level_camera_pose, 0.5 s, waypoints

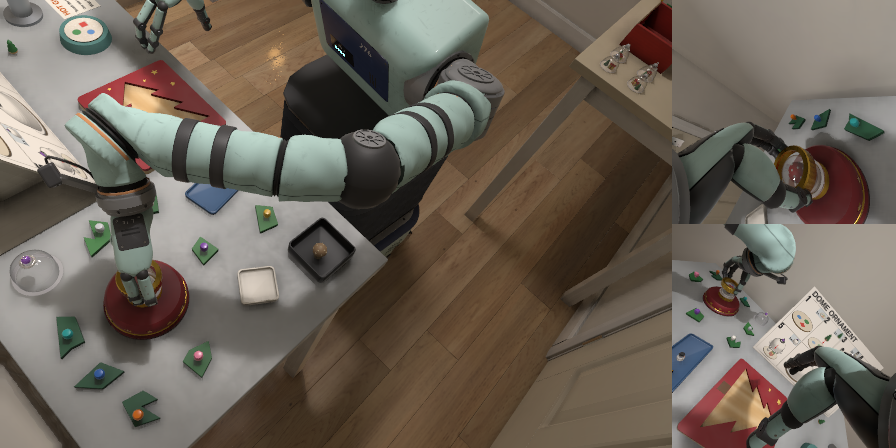R -139 527 613, 0 100 0, -76 0 -65, 81, tips 13 -10 103, 18 89 104, 3 90 105. L -143 632 256, 0 100 0, -35 0 94, 51, tips 13 -6 105, 18 -70 105, 3 -69 105. Base. Camera 725, 17 85 50, 98 -20 0
R465632403500600500424500435081t500500500i500500500m500500500 L464658314500600500465500594051t500500500i500500500m500500500 B500500500

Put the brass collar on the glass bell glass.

L464661314500600500465500594036t501479497i500513498m501507499
